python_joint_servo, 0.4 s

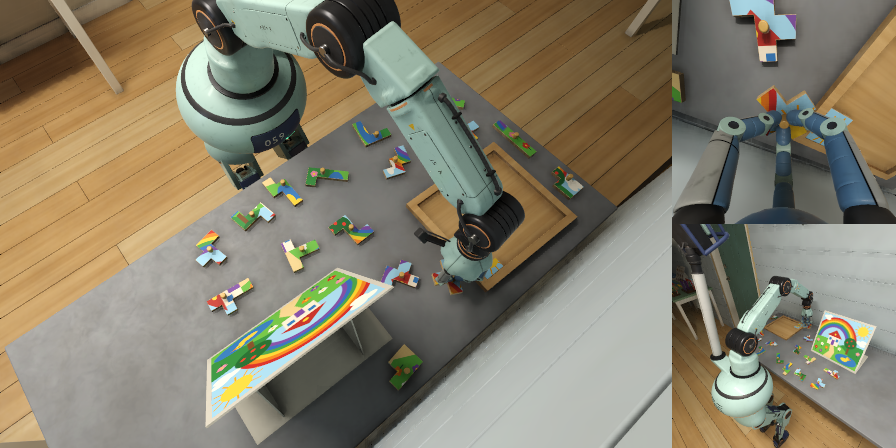R joints -6 49 69 -1 54 -81, 606 60 83, 1 0 -100, 4 100 0, 8, tips 0 -12 146, 11 6 146, -10 5 146. Torso joints 255. Base. Camera 681 -294 932, -34 25 -91, 63 78 -2
arm.servo_j([-0.096, 0.850, 1.197, -0.021, 0.935, -1.420])
arm.gripper.move(0.008)
arm.move_thumb(0.000, -0.012, 0.146)
arm.move_index(0.011, 0.006, 0.146)
arm.move_middle(-0.010, 0.005, 0.146)
torso.move(0.255)
base.move(0.000, 0.000, 0.000)

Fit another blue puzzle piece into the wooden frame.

arm.servo_j([-0.121, 0.835, 1.225, -0.027, 0.929, -1.088])
arm.gripper.move(0.000)
arm.move_thumb(0.000, -0.008, 0.144)
arm.move_index(0.004, 0.002, 0.142)
arm.move_middle(-0.003, 0.002, 0.142)
